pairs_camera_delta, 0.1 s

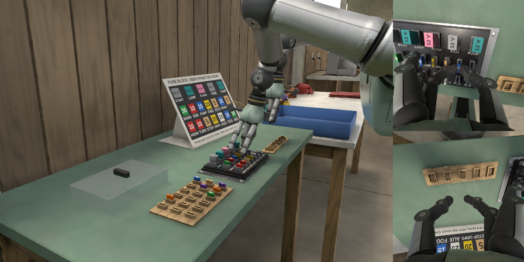R 308 -48 1221, -5 99 16, -52 10 -85, 20, tips 0 -20 145, 23 96 135, 0 18 146, -23 103 129. L 172 50 1046, -19 95 23, 50 -11 86, 0, tips 0 9 144, 23 -78 145, 0 -7 146, -23 -78 145. Base. Camera 373, -1 -97 -26

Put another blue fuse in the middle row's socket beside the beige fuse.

R: position x=+0 y=+0 z=+0 rotation rx=+0.1 ry=+0.0 rz=+0.0 grip=+1 thumb thumb_x=+0 thumb_y=+1 thumb_z=-1 index index_x=+0 index_y=+4 index_z=-4 middle middle_x=+0 middle_y=+0 middle_z=+0 ring ring_x=+0 ring_y=+0 ring_z=+0 | L: position x=+1 y=+3 z=+1 thumb thumb_x=+0 thumb_y=-21 thumb_z=-12 index index_x=+0 index_y=+0 index_z=+0 middle middle_x=+0 middle_y=+32 middle_z=-21 ring ring_x=+0 ring_y=+0 ring_z=+0 | base forward=+0 left=+0 turn_left=+0.0
